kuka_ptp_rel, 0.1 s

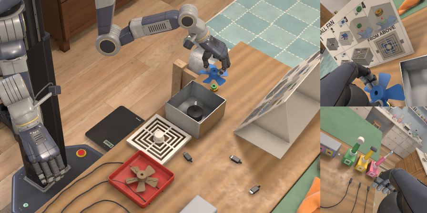R joints 33 23 7 124 13 -112 -14, 385 -356 304, 0 0 -100, 96 -29 0, 62, tips 14 8 125, 21 85 125, 4 86 125, -12 86 122, -28 88 109. L joints -3 10 33 103 0 -74 -12, 461 390 141, 0 1 -100, -94 -34 -1, 26, tips 15 -26 124, 24 -67 125, 6 -67 125, -10 -43 56, -22 -41 51. Torso joints 704. Base. Camera 1098 -906 1465, -38 57 -73, 82 58 2

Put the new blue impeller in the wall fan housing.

R: GRIP(62.3)
L: PTP_REL {A1 -2.59, A2 -1.66, A3 -2.03, A4 1.27, A5 -1.31, A6 0.39, A7 3.50}
L: GRIP(11.2)
